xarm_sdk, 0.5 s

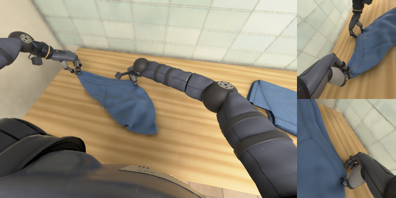R 547 246 818, 0 1 -100, 74 67 1, 38, tips 15 20 125, 21 73 125, 4 73 126, -12 74 122, -28 76 109. L 455 522 904, 0 0 -100, -76 64 0, 0, tips 17 -37 123, 22 -50 126, 5 -46 125, -12 -47 122, -28 -49 109. Base. Head 17 57. Camera 116 21 1368, 52 16 -84, 30 -96 0
right.set_servo_cartesian([547.4, 245.6, 818.5, 179.7, -0.3, 132.1])
right.set_gripper_position(335)
right.move_thumb(15.0, 20.5, 124.7)
right.move_index(21.0, 73.2, 125.4)
right.move_middle(4.1, 73.4, 125.5)
right.move_ring(-12.4, 73.8, 121.7)
right.move_little(-27.6, 76.1, 109.2)
left.set_servo_cartesian([454.5, 521.9, 904.3, 179.9, 0.2, -130.1])
left.set_gripper_position(0)
left.move_thumb(16.6, -36.5, 123.3)
left.move_index(22.1, -50.2, 125.7)
left.move_middle(4.8, -45.9, 124.9)
left.move_ring(-12.5, -47.0, 121.9)
left.move_little(-27.6, -49.2, 109.2)
base.move(0.0, 0.0, 0.0)
head.move(17.2, 57.3)

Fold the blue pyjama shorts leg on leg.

right.set_servo_cartesian([547.5, 245.9, 818.3, 179.6, -0.3, 132.0])
right.set_gripper_position(342)
right.move_thumb(14.7, 20.0, 124.2)
right.move_index(20.9, 73.0, 124.6)
right.move_middle(4.1, 73.6, 124.8)
right.move_ring(-12.4, 73.7, 121.7)
right.move_little(-27.5, 75.9, 109.2)
left.set_servo_cartesian([454.8, 521.9, 904.2, 179.8, 0.2, -130.1])
left.move_thumb(20.4, -71.2, 105.3)
left.move_index(18.0, -27.0, 114.2)
left.move_middle(5.0, -36.0, 118.9)
left.move_little(-28.0, -49.7, 109.2)
head.move(17.2, 57.2)
